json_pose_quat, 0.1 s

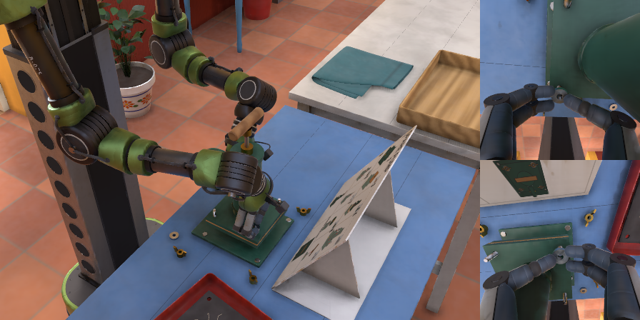R 514 -60 858, -1 0 -100, 0 -100 0, 11, tips 0 -14 129, 12 15 131, -12 15 131. L 398 56 859, 0 -4 -100, -1 -100 4, 11, tips 0 14 129, 12 -15 130, -12 -14 131. Base. Camera 928 -741 1737, -42 64 -64, 84 54 -1
{"right": {"position": [0.514, -0.060, 0.858], "rotation": [0.000, -1.000, 0.002, 0.003], "gripper": 0.011, "thumb": [0.000, -0.014, 0.129], "index": [0.012, 0.015, 0.131], "middle": [-0.012, 0.015, 0.131]}, "left": {"position": [0.398, 0.056, 0.859], "rotation": [0.021, 1.000, -0.004, 0.000], "gripper": 0.011, "thumb": [0.000, 0.014, 0.129], "index": [0.012, -0.015, 0.130], "middle": [-0.012, -0.014, 0.131]}, "base": [0.000, 0.000, 0.000]}

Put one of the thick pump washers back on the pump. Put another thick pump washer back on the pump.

{"right": {"position": [0.515, -0.060, 0.854], "gripper": 0.000, "thumb": [0.000, -0.009, 0.126], "index": [0.012, 0.011, 0.129], "middle": [-0.012, 0.011, 0.129]}, "left": {"position": [0.398, 0.057, 0.854], "gripper": 0.000, "thumb": [0.000, 0.009, 0.127], "index": [0.012, -0.011, 0.129], "middle": [-0.012, -0.010, 0.129]}}
